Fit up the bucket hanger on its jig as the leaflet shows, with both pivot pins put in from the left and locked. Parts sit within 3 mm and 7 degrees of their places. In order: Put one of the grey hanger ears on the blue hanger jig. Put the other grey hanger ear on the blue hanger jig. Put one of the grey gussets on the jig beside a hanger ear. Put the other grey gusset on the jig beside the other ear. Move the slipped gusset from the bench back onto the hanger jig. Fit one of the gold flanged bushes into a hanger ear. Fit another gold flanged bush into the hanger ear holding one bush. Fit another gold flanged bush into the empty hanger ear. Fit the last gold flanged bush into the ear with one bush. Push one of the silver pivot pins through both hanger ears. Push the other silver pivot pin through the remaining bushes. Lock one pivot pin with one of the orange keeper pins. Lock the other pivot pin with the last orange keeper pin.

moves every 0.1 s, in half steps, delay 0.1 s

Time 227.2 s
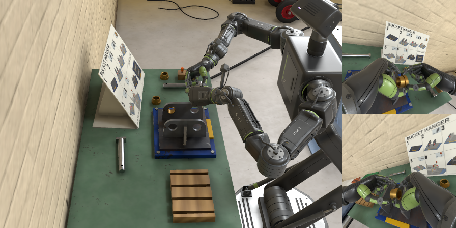C539 R535766626504545411400500496018t515526624i514573625m507545563r490541557l478541551e587749739 L534765619498558582600500503029t516484624i515423626m507456569r490460559l479461554e590755511

Rr500501499 Ll500500502
Rt502512498i502488498
Rt501510498i501491498m500500501r500501500 Lr500500502l500500502
Rt499496502i499501501m499499512r500498511l501497509
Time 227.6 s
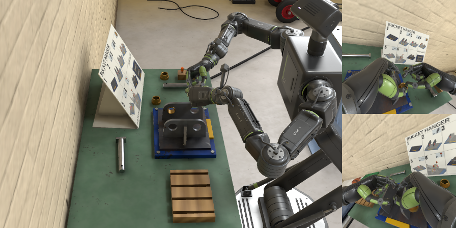C539 R535766626504545411400500496003t516535622i516563624m507545562r490543556l478542550e587749739 L534765619498558582600500503029t515484624i515423626m506457574r490459564l478461557e590755511

Rt499496503i499502502 Lr500501501l501500502
Rt499497502i499502502 Lr500501501
Rt500502501i500498501r500500502
Rt500505500i500495500m500500501
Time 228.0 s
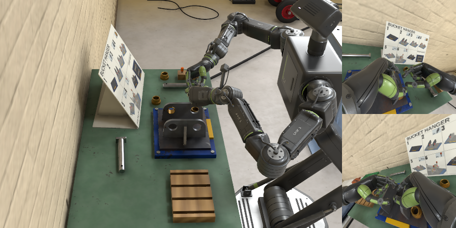C539 R535766626504545411400500496004t515534624i516563625m506544573r490540566l479539559e587749739 L534765619498558582600500503029t515484624i515423626m506457574r490460566l479461559e590755511

Rt500505500i501495500
R501498502t500505500i501494500 L502498499
R501508516504500502500t500504500i501495500 L501494487
R500518533507502507500t499503500i500494500 L500492474498500501500
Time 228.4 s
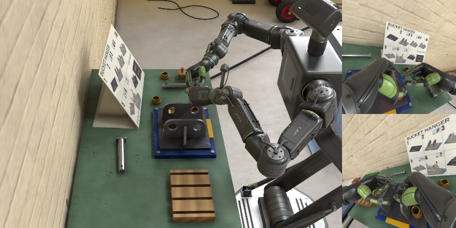C539 R535766626504545411400500496000t515540624i516557626m506544574r490540566l479539559e587749739 L534765619498558582600500503029t515484624i515423626m506457574r490460566l479461559e590755511

R502524537513502513500t500505498i500494498 L490500473488500500500
R501530531521502518500t501515494i502485494m500500497r500500498l500500498 L477510479476500499500
R500536522526502519500t502520492i503482492r500500497l501500497 L467518490471500500500
R500540514527504520500t501510497i502491497m500500497r500500497 L465522497471500500500
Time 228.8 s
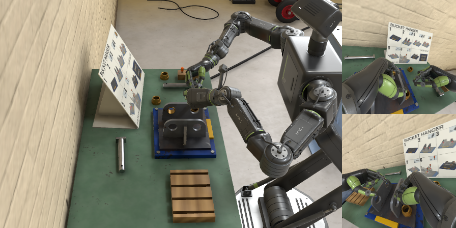C539 R534772633498554416400492497000t515542624i516553625m506544574r490540566l479539559e592750743 L532766613498565576600500503029t515484624i515423626m506457574r490460566l479461559e591752509

R502546506525504520500t500503499i499497499m500500497r500500497l501501497 L467526500469500501500
R503552498521502518500m500500497r500500497l500500498 L472528501469500501500
R505548492516502514500m500500497r500500497l500501498 L481534503474500500500
R505536492511502510500r500501498e491522487 L490542506480500499500
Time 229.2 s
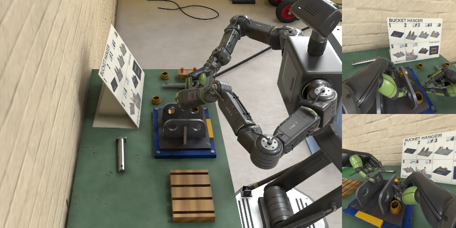C539 R533783635488568427402478496000t515542624i517554626m506544569r490540562l479540555e592755742 L524772612498580560600500502029t515484624i515423626m506457574r490460566l479461559e584749516

R504520495506502506500e493506493 L495538508487500501500
Ri501497499r500501500e496500498 L500528504491498501500
Rl500500501 L504514502
L503502501500500500500
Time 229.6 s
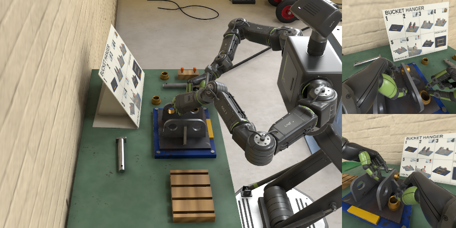C539 R533789634483571431404474496000t514542624i517554626m506544568r490541560l479540554e591758740 L522781613499587550600500503029t515484624i515423626m506457574r490460566l479461559e580750520

hold
Rm500500501
Rt500503499
R502498499
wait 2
R500488519497498495500 L524482501t500502500i500498500e503484493
